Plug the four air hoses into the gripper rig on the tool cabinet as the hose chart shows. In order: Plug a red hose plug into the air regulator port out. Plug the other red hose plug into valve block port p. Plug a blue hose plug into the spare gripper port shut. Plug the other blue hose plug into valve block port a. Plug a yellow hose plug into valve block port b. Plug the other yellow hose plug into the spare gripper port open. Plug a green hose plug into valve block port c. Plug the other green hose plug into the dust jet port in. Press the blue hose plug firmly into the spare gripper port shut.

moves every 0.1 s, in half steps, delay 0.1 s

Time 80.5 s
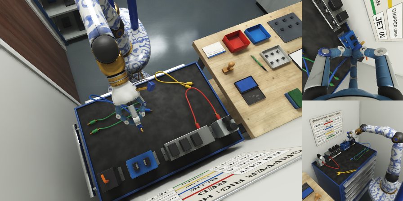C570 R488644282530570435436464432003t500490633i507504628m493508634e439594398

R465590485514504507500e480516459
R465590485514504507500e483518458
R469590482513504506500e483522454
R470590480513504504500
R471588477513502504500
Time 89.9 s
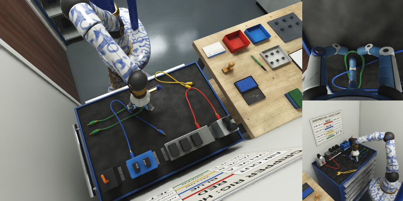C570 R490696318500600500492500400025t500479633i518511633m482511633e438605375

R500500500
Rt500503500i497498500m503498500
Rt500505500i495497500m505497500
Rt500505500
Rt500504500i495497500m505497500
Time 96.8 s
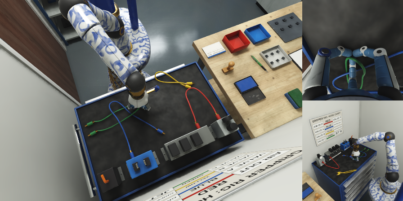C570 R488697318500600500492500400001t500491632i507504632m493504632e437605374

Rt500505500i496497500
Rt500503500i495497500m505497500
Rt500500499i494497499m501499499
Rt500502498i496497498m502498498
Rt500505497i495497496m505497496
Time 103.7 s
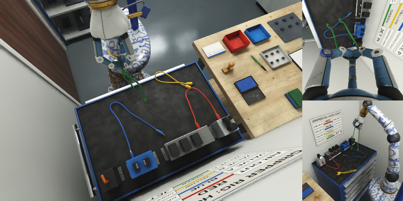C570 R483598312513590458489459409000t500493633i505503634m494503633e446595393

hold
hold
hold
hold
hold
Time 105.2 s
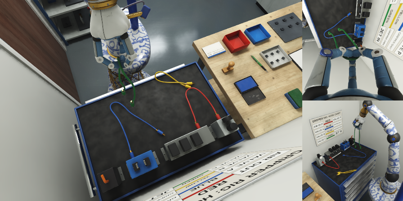C570 R483598312513590458489459409000t500493633i505503634m494503633e446595393

hold
hold
hold
hold
hold
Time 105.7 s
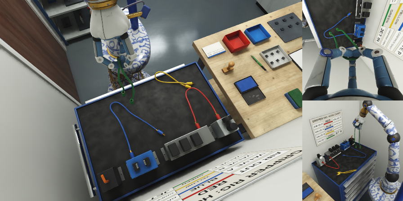C570 R483598312513590458489459409000t500493633i505503634m494503633e446595393

hold
hold
R496500496499498502500
R488502488497494505500
R480504477496490509500
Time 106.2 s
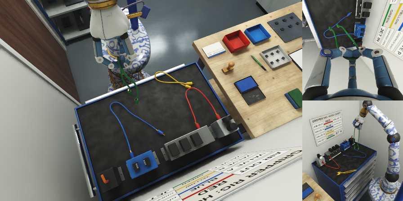C570 R482598311512590458491458409000t500493633i505503634m494503633e445595393

R472506466495486511500
R467508459493484514500
R462510454492480516500
R461510452489478517500
R460510451488480516500
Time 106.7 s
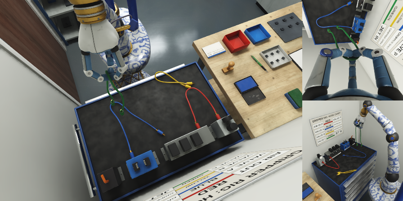C570 R474601301509588454511453412000t500493633i505504634m494503633e443597387

R461512452488482516500
R461514452488482514500e479512483
R464516451488482514500e478512482
R464516451488482514500e480510486
R466518452490484515500e481510484
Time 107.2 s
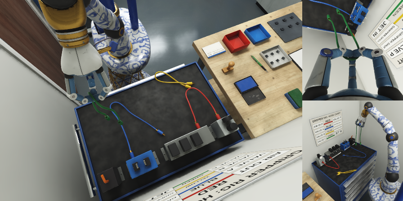C570 R463605287505584446533447422000t500493633i505503634m494503633e438600383

R468520453491486513500
R469524451491486513500
R469526451491488513500
R470528452491488513500
R472532457492488512500
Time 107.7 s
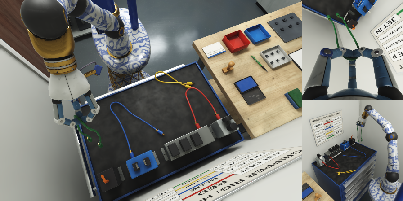C570 R454611273503580440549447431000t500493633i505503634m494503633e433604377

R478536469494490508500
R485540481496494507500
R494536495500496504500
R500528509504498502500
R510520525507500499500
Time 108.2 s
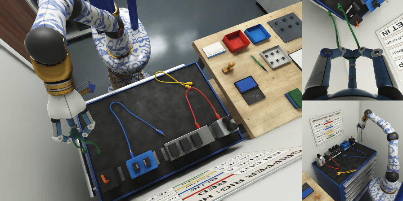C570 R450621268502578438558448437000t500493633i505503634m494503633e429604379

R518516540513500497500
R525514553517500497500
R530518562519500498500e501488525
R533524568521498499500
R533530568521498497500
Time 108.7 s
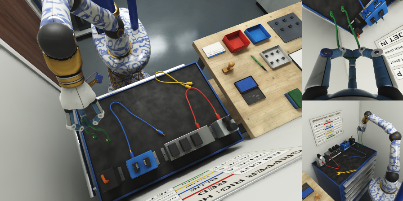C570 R456626281503585448557456431000t500493633i505503634m494503633e429601386

R531536567521500497500
R530540566521500499500
R531544564521500499500
R530546562521498499500
R528550561521498499500e500494518
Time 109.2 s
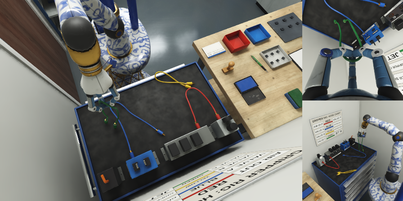C570 R465638299504593464557469424000t500493633i505504634m494503633e432596396

R524554559521500499500
R524558555520500501500
R524562550520500501500
R523564547518500500500
R520568546517500502500
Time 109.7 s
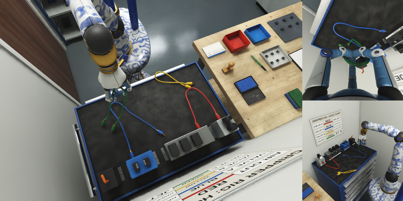C570 R472654315503598481557483420000t500493633i505504634m494503633e433595399

R517568542514500503500
R517572538514498503500e495504488
R516574535513498502500e490508479
R515576528511500501500
R511578523509500500500
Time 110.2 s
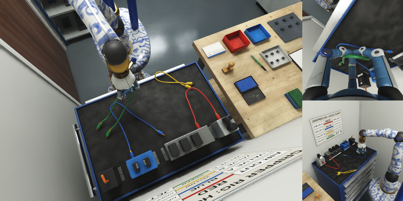C570 R476674326501600494558494419000t500493633i505504634m494503633e432596396

R511578519507500499500
R508570515504500500500
R504560509504500502500
R503546508
R502530505
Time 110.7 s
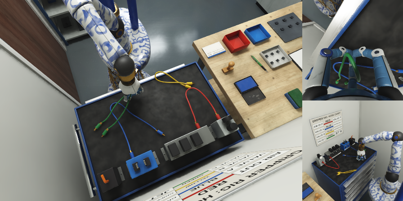C570 R478693330500600500558500418000t500493633i505504634m494503633e432599389

R501514503500500500500
R502504501
R500500500
hold
Ri492495493
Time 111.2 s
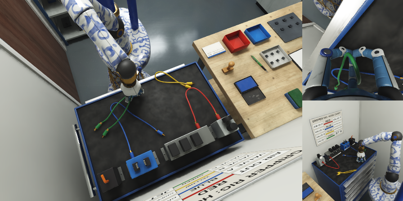C570 R479696331500600500558500418000t500493633i505504634m494503633e432599388

Rt500498500i500499497m501500498
Rt500483504i514508502m487509503
Rt500477503i524513503m477514504
Rt500476504i523513504m477514504
Rt500484502
